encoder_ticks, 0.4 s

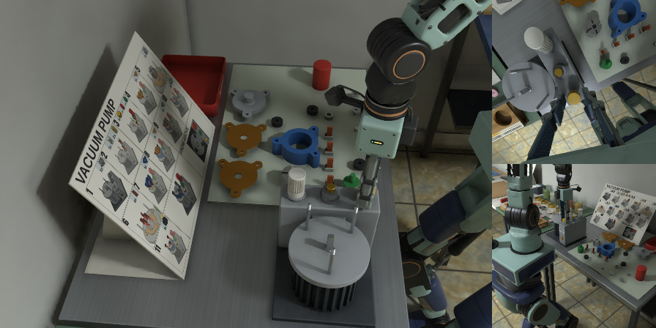R joints -19 5 -9 131 1 44 33, 358 59 173, 0 0 -100, -40 -92 0, 41. Torso joints 351. Base. Camera 602 641 873, -4 -68 -73, -100 9 -2
1832,2105,1944,3542,2060,2544,2420,41,351,0,0,2048

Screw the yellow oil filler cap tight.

1855,2108,1969,3538,2055,2549,2097,41,351,0,0,2048
